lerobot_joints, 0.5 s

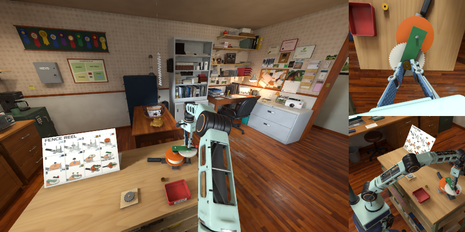R joints 36 49 22 57 -17 77 62, 604 -272 170, 0 0 -100, 98 19 0, 25. Torso joints 330. Camera 4 98 683, 84 -37 -39, -40 -92 0
{"j1.pos": 35.9, "j2.pos": 49.0, "j3.pos": 22.2, "j4.pos": 56.9, "j5.pos": -17.1, "j6.pos": 77.1, "j7.pos": 61.8, "grip.pos": 18, "t1.pos": 330.3}

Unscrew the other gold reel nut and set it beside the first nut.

{"j1.pos": 41.0, "j2.pos": 51.1, "j3.pos": 33.8, "j4.pos": 56.7, "j5.pos": -26.4, "j6.pos": 78.9, "j7.pos": 7.2, "grip.pos": 10, "t1.pos": 330.5}
